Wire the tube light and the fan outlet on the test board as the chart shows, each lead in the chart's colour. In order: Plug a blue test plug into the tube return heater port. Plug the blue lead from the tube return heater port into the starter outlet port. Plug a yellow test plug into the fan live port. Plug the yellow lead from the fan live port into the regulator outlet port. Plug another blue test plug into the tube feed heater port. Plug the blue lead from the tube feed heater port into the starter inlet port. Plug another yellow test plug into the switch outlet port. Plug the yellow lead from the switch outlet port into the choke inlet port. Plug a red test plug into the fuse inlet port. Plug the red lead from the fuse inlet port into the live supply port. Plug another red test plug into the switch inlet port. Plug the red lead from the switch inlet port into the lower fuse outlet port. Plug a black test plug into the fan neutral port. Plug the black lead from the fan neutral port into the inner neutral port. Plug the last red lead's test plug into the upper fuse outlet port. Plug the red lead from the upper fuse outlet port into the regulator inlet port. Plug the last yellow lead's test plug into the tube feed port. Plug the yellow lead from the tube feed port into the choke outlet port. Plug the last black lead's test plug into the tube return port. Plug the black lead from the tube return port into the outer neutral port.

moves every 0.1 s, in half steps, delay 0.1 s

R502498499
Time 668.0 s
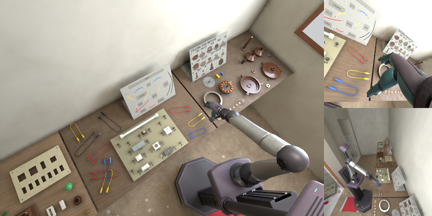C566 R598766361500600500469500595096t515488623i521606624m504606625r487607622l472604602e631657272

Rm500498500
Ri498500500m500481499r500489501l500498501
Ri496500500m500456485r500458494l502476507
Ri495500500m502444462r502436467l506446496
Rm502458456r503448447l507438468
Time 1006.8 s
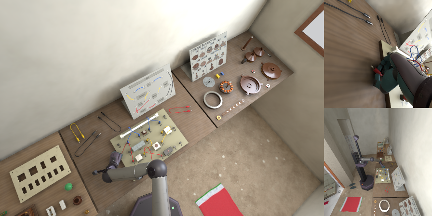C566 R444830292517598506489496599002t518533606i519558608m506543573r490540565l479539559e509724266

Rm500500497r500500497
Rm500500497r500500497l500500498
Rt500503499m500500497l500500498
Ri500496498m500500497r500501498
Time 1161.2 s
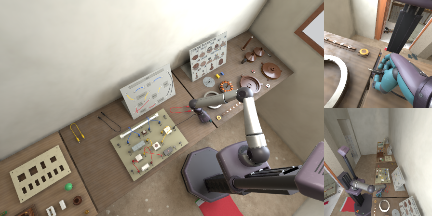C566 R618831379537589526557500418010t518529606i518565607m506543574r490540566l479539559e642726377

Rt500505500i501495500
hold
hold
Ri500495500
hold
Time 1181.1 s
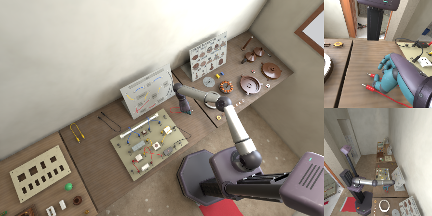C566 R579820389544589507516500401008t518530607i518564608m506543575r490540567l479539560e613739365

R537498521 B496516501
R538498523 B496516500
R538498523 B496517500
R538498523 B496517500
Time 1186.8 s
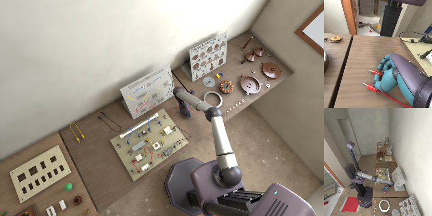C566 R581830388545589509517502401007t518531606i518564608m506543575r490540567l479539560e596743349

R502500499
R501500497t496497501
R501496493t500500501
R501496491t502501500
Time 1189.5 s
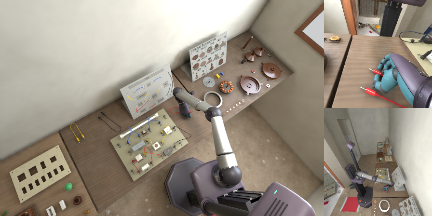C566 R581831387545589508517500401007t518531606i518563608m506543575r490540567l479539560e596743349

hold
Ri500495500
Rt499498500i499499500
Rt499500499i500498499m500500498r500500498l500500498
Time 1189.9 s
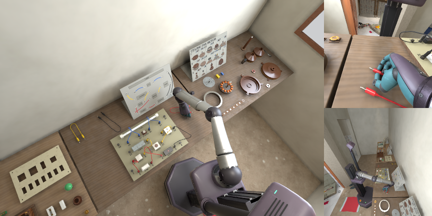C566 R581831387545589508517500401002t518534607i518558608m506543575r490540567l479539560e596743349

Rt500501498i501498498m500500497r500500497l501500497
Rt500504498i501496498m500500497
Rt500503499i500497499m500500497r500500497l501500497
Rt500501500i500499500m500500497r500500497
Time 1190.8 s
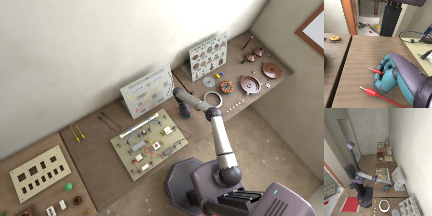C566 R581831387545589508517500401001t518534606i519557607m507543567r490541561l479540555e596744349

R502496499t500502500i500497500
R501492497t500502499i500497499l500500499
R501488497t500503499m500501499r499501499
R501482497t500502499
R502476499i500498499m500501500
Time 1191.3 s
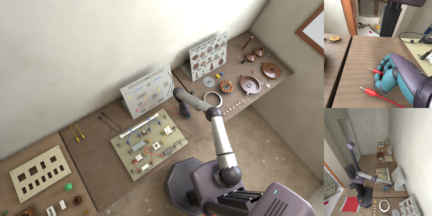C566 R581830387545589508517500401001t518534606i518557608m507544567r490541560l479540554e597742349

R502474499m500500501
Rl500500501
R501490497
hold
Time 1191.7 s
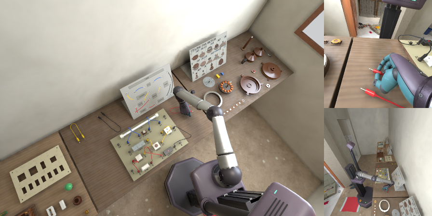C566 R581827387545589508517500401001t518534606i518557608m507544567r490542560l478540555e597740349

hold
hold
R502492499t501503499i501497499m500500501r500500501
R502488499t501506498i501494498m500500499r500500499l501500499
R502482499i501494497m500500498r500501498l501501498
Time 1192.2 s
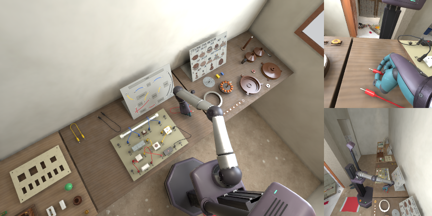C566 R581826387545589508517500401001t518535606i519557608m507544568r490542560l478540555e597739349

R502482499t501507498i501494497m500500497
R504482498m500500497r500501497l500501498
R504486498i501494497l500501498
Rm500501498
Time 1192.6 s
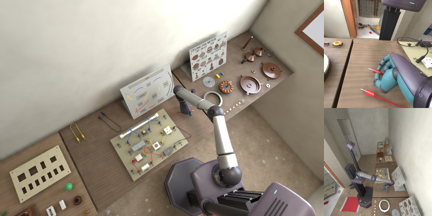C566 R581823387545589508517500401000t518535606i519556608m507544564r490543557l478542552e598737349

hold
hold
R501498497
hold
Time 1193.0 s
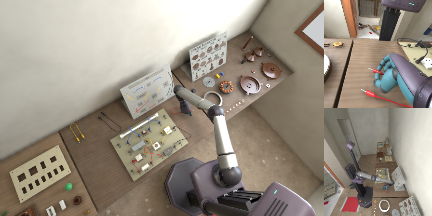C566 R581823387545589508517500401000t518535607i518556608m507545563r490543556l478542551e598737349

hold
hold
R503488497500506504500
R502478495498514510500
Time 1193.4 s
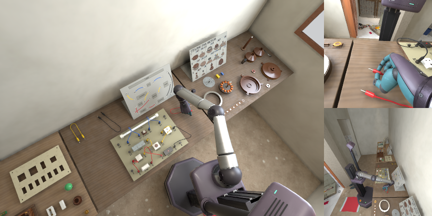C566 R581822387544589508516500401000t518535607i518556608m507545563r490543556l478542551e598737349

R503462492498524516500
R502450490498532520500
R504442489499538522500
R502436490499540522500
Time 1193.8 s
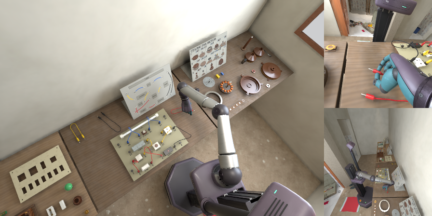C566 R581815385536593501501500400000t518535607i518556608m507545563r490543556l478542551e606731349

R503434492501542522500
R503430492502542521500r500501499
R506428493504544520500t501507496i502493496
R505426496503544518500t500506497
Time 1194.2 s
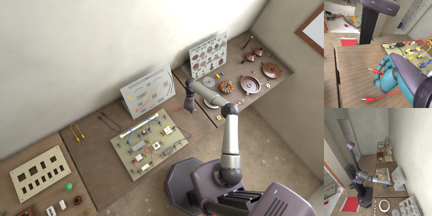C566 R581806384525597495480500402000t518535607i519556608m507545563r490543556l478542551e614726348

R504426498504544515500i501493496
R502424504504544515500
R501424506506544515500t501506497
R500422511508546514500
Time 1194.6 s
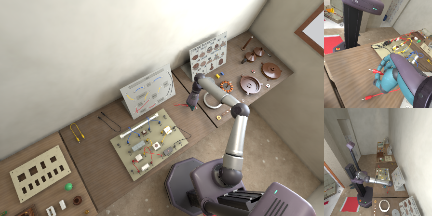C566 R580792385514599493453500412000t517535606i519556608m507545563r490543556l478542551e627715343

R499420513507546512500e550454474
R498418516509546511500
R497418519508544509500
R497416519508544509500
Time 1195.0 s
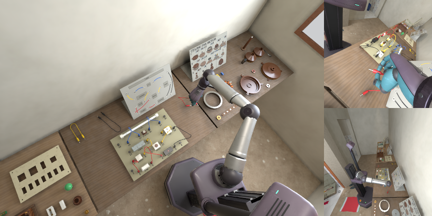C566 R580779388506600495432500427000t518535606i519556608m507545563r490543556l478542551e635707338

R496414517508546508500
R497410514507546506500
R498406510506546504500
R498404505506546504500
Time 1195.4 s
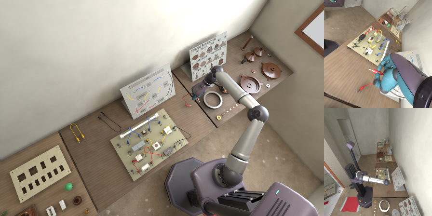C566 R579765391502600498415500447000t518535606i519556608m507545563r490543556l478542551e639698332

R496400502503546503500
R492398497502546504500
R485392491500548504500
R475388487497546508500
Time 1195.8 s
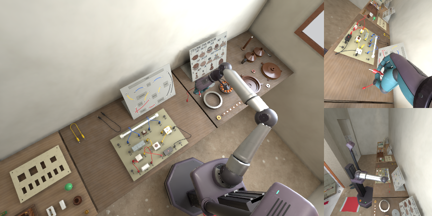C566 R578748391499600499404499472000t518535606i519556608m507545563r490543556l478542551e640687323

R464384481496546511500
R452382475496544511500
R441386469496544511500e484444437
R431392460496542511500
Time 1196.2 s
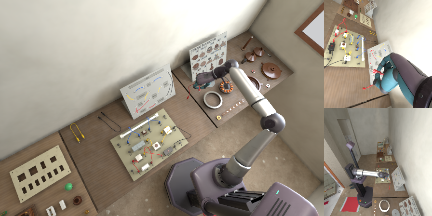C566 R570729387494600498400494498000t518535606i519556608m507545563r490543556l478542551e638677313

R419404452494540511500
R408418444493536509500
R401432436492532508500
R397440431494526507500
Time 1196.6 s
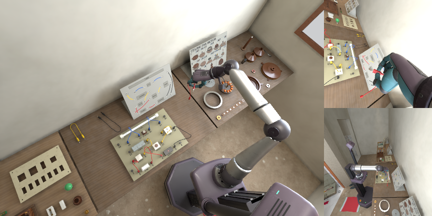C566 R558716381488599497402489517000t518535606i519556608m507545563r490543556l478542551e635671305

R398452429494522507500
R396460425493520505500
R394470426493518505500
R391476423493516505500
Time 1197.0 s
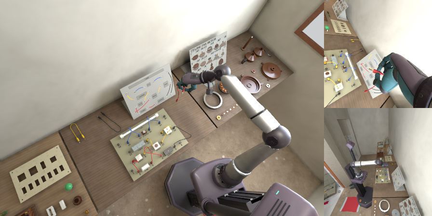C566 R540708369485599494406487531000t518535606i519556608m507545563r490543556l478542551e627664295

R388484422493516505500
R387490420493516505500
R390496416494516502500
R391498414494514502500
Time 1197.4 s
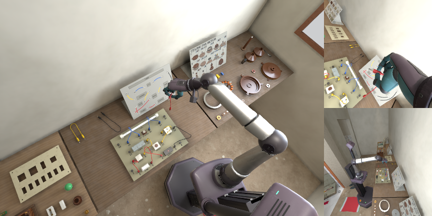C566 R519706355482598492410487541000t518535606i519556608m507545563r490543556l478542551e617660288

R393498413496514502500
R394498415494512502500
R397498416496512502500
R395496417496512502500
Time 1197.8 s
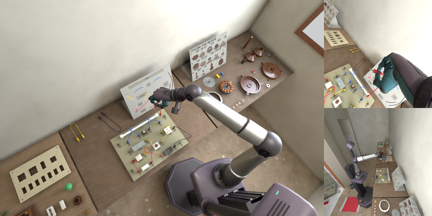C566 R501706341481598490413488548000t518535606i519556608m507545563r490543556l478542551e610660287

R394494415496512502500
R391494412496510502500
R394496410496510502500
R398498409498510501500
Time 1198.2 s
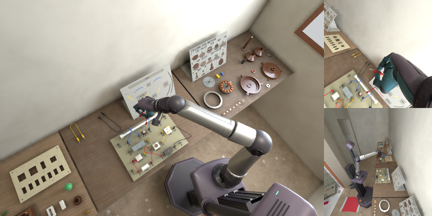C566 R482705327480597489416489553000t518535606i519556608m507545563r490543556l478542551e600661289

R402498409497510499500
R402500409497508499500
R400506410497508499500
R402514407
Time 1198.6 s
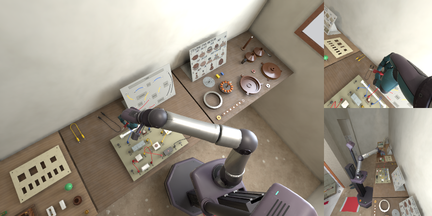C566 R465706312480597488419491558000t518535606i519556608m507545563r490543556l478542551e587664289

R404520404499506498500e405534493
R408526402499506498500
R412532401
R415538399499504498500
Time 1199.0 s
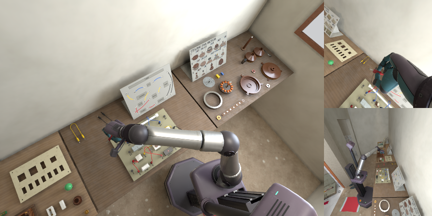C566 R449710297482598488420492560000t518535606i519556608m507545563r490543556l478542551e571670287

R421546397499504498500
R428556398497506497500
R436570401
R445582406497506497500
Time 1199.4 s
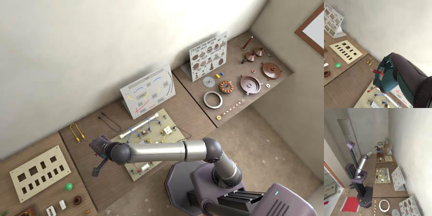C566 R436719280483598487422495562000t518535606i519556608m507545563r490543556l478542551e557677281

R457596416498504496500t502506498
R468606425500504496500
R479616435500504496500
R486622441500504496500e457542475
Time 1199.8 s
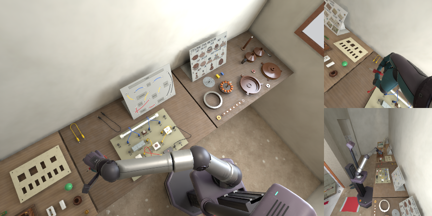C566 R429736267485598487423497564000t519535607i519556608m507545563r490543556l478542551e548684274

R492614451499502494500
R497600462500502496500
R499574472
R503552481499502498500
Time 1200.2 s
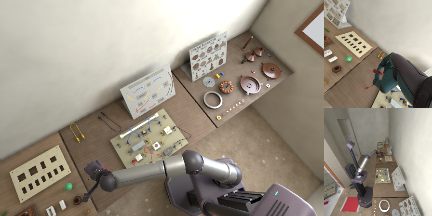C566 R427754260488598487424500565000t519535607i519556608m507545563r490543556l478542551e543689271

R504530489
hold
hold
hold
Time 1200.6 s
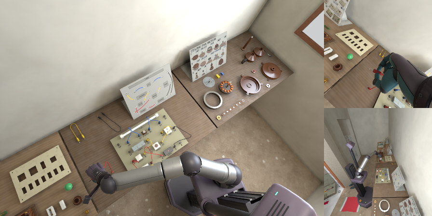C566 R428758259489598486425500566000t519535607i519556608m507545563r490543556l478542551e542691270

hold
hold
R511510491507500495500
R523524483511500491500
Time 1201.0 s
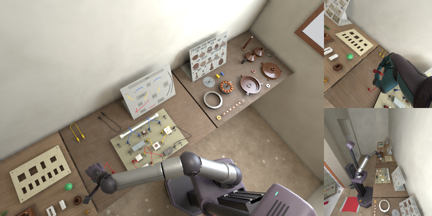C566 R428758259489599487425500566000t519535607i519556608m507545563r490543556l478542551e542691270

R539544470519500483500
R550556465525502478500
R557566460530502474500
R559568466534502472500
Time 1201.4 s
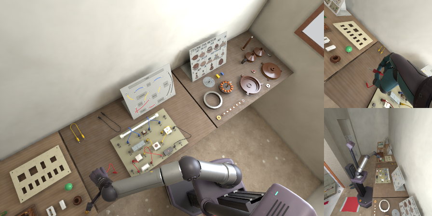C566 R435767254500600500425500566000t519535607i519556608m507545563r490543556l478542551e540692264

R558566473534500472500
R558564482534500472500
R553560491531500471500t500506497
R549554498531500471500
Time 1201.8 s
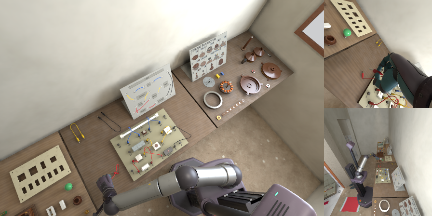C566 R444776251514598516425500566000t519535607i519556608m507545563r490543556l478542551e539695257

R547548508531502471500
R547546513531500471500
R546542515532500473500
R546542515532500473500
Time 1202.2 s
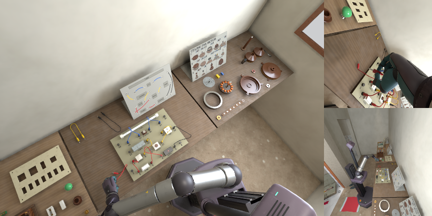C566 R453785253531588535425500567000t518535606i519556608m507545563r490543556l478542551e535702250

R545540518532500473500
R545542520533500471500
R546544522533500471500e482556477
R547546523531500471500
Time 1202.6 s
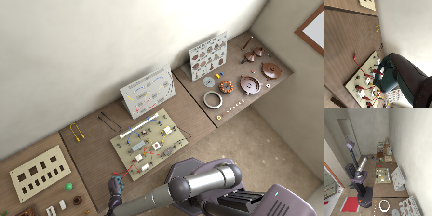C566 R459791257543576548425500567000t518535606i519556608m507545563r490543556l478542551e533707246

R546548530531500471500
R544550538531500471500
R539556551532498473500
R533560562530498474500
